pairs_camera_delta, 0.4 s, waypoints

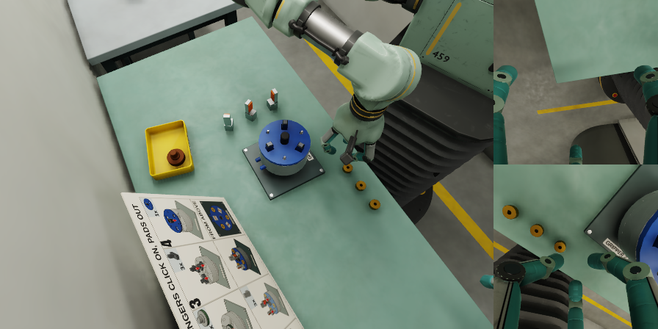R 219 -37 646, 5 42 91, -58 -73 37, 34, tips 0 -25 146, 22 12 147, -22 12 147. L 415 220 391, 6 43 90, -73 -60 34, 142, tips 0 82 147, 71 -41 147, -71 -41 147. Base. Camera 689, -6 -43 -90

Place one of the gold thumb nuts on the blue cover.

R: position x=+37 y=+38 z=+70 rotation rx=-1.7 ry=-7.1 rz=-16.0 grip=+1 thumb thumb_x=+0 thumb_y=+1 thumb_z=+0 index index_x=+0 index_y=+0 index_z=+0 middle middle_x=+0 middle_y=+0 middle_z=+0 | L: position x=+0 y=+0 z=+0 | base forward=+0 left=+0 turn_left=+0.0
